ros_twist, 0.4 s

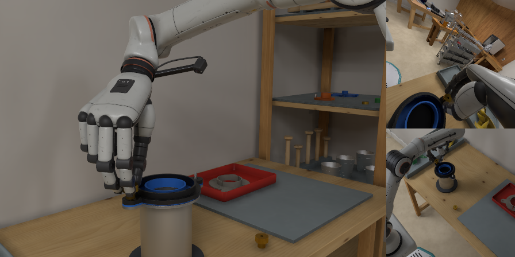R 595 233 189, -1 3 -100, -51 86 4, 20, tips 22 43 176, 34 87 178, 9 82 178, -14 57 94, -31 55 85. Base. Camera 27 574 404, 74 -64 -18, -65 -76 0

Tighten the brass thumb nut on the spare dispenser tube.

twist: {linear: {x: 0.000, y: -0.002, z: 0.000}, angular: {x: 0.00, y: 0.00, z: -0.69}}
gripper: {position: 0.000}
thumb: {thumb_x: 0.002, thumb_y: 0.031, thumb_z: -0.007}
index: {index_x: -0.001, index_y: -0.017, index_z: -0.006}
middle: {middle_x: -0.001, middle_y: 0.000, middle_z: -0.004}
ring: {ring_x: 0.000, ring_y: 0.000, ring_z: -0.013}
little: {little_x: 0.002, little_y: 0.003, little_z: -0.014}
cmd_vel: {linear: {x: 0.000, y: 0.000}, angular: {z: 0.000}}
